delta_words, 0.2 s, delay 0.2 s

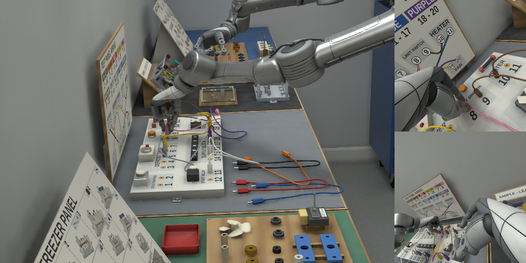R 21 524 2191, 0 44 -90, -100 0 0, 12, tips 16 31 123, 18 71 124, 7 47 80, -11 43 71. L -128 674 1899, -3 100 2, 96 3 -27, 0, tips 17 -40 134, 17 -61 137, 7 -49 68, -11 -46 60. Base. Camera 734, -2 34 94, 100 5 0

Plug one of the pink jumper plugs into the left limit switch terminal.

R left 1 close 1t500500500i500499500m500499500r500500500 L right 1 down 6 tipaway 0t505462481i508539477m500500500r500501501 B500500500
